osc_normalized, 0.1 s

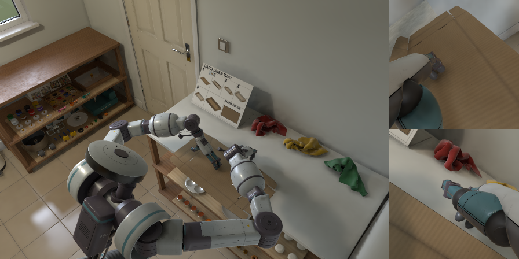R 829 -117 822, 7 0 -100, 100 3 7, 0, tips 83 118 99, 33 101 130, 7 105 138. L 699 80 809, -1 4 -100, -1 100 4, 119, tips 21 45 130, 30 -159 130, 6 -157 134. Base. Camera -144 -809 2293, 47 53 -71, 71 -70 -6

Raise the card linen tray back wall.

[0.000, 0.000, 0.000, 0.000, 0.000, 0.000, 1.00, 0.000, 0.000, 0.000, 0.000, 0.000, 0.000, 0.000, 0.000, 0.000, 0.002, -0.001, -0.031, -0.002, -0.002, -0.013, -1.00, 0.000, 0.000, 0.000, 0.000, 0.000, 0.000, 0.002, 0.008, -0.002, 0.000, 0.000, 0.000]
